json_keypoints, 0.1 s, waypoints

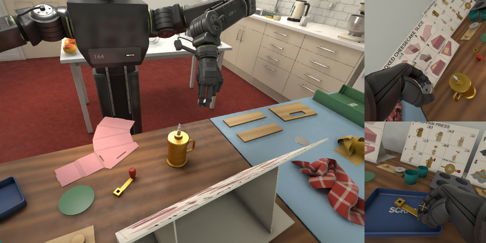R 553 -438 835, -2 48 -88, 100 7 2, 13, tips 12 27 104, 20 54 105, 5 52 105, -9 36 47, -18 35 43. L 504 203 1020, 0 0 -100, -98 18 0, 18, tips 13 -23 105, 20 -53 106, 5 -55 105, -8 -35 47, -18 -35 43. Base. Camera 957 -39 1316, -74 30 -59, 33 94 7
{"right": {"points": [555.4, -495.2, 940.7, 536.5, -438.8, 835.2, 569.7, -436.3, 835.8], "thumb": [11.8, 27.4, 104.2], "index": [19.8, 54.3, 105.1], "middle": [5.2, 52.3, 105.5], "ring": [-8.9, 35.8, 47.0], "little": [-18.3, 34.7, 42.8]}, "left": {"points": [503.4, 202.5, 1140.1, 485.0, 206.5, 1020.0, 522.5, 199.4, 1020.1], "thumb": [12.7, -23.2, 104.7], "index": [20.2, -52.9, 105.8], "middle": [5.5, -55.0, 105.2], "ring": [-8.5, -35.1, 47.0], "little": [-18.2, -34.8, 42.5]}, "base": [0.0, 0.0, 0.000]}

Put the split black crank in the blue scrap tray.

{"right": {"points": [554.9, -494.6, 939.2, 542.5, -437.9, 833.8, 562.5, -436.4, 834.1], "thumb": [12.6, 40.3, 100.2], "index": [18.9, 46.6, 102.2], "middle": [5.1, 44.9, 102.9], "ring": [-8.6, 35.7, 46.8], "little": [-18.0, 34.7, 42.8]}, "left": {"points": [503.0, 203.3, 1140.2, 491.4, 205.8, 1020.1, 515.4, 201.3, 1020.2], "thumb": [14.3, -39.2, 99.8], "index": [18.3, -42.7, 102.6], "middle": [5.4, -48.7, 103.0], "ring": [-8.6, -35.3, 46.8], "little": [-17.8, -34.8, 42.4]}, "base": [0.4, 0.8, 0.000]}
